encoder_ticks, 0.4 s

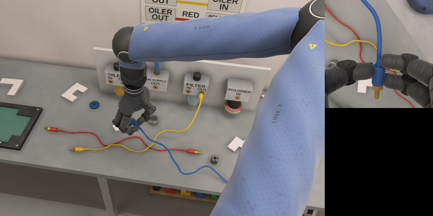R joints 112 23 -114 114 -68 12 41, 674 -35 1095, 1 1 -100, -74 67 0, 8, tips 0 -17 158, 15 11 159, -15 16 159. Torso joints 813. Base. Camera 77 -196 1883, 66 8 -75, 16 -99 3
3321,2314,746,3345,1278,2180,2512,8,0,-17,158,15,11,159,-15,16,159,813,0,0,2048

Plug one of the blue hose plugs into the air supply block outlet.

3296,2302,742,3222,1255,2201,2610,0,0,3,144,15,-6,150,-15,-3,149,812,0,0,2048
